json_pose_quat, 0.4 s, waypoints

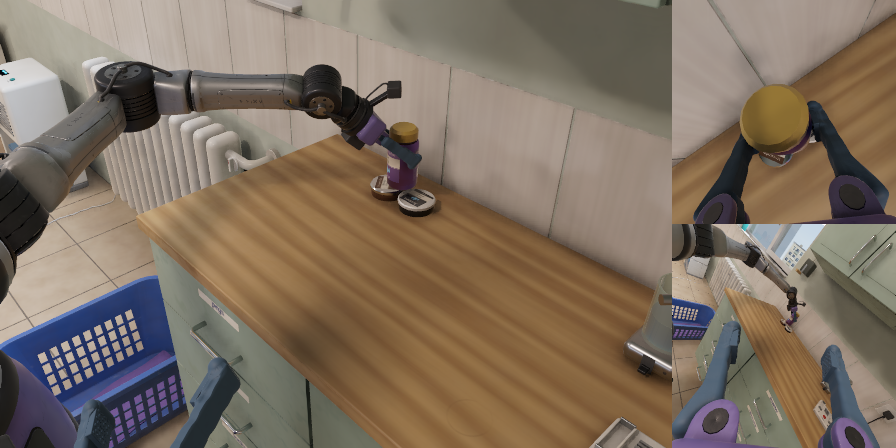R 372 -74 1152, 0 100 -7, 91 3 41, 100. L 579 684 970, 69 28 -67, 37 -93 0, 54. Camera 537 -393 1535, -7 82 -56, 100 7 -2
{"right": {"position": [0.372, -0.074, 1.152], "rotation": [0.370, -0.394, -0.616, -0.573], "gripper": 0.100}, "left": {"position": [0.579, 0.684, 0.970], "rotation": [0.077, -0.897, -0.172, -0.400], "gripper": 0.054}}

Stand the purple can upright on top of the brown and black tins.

{"left": {"position": [0.581, 0.687, 0.958], "gripper": 0.044}}
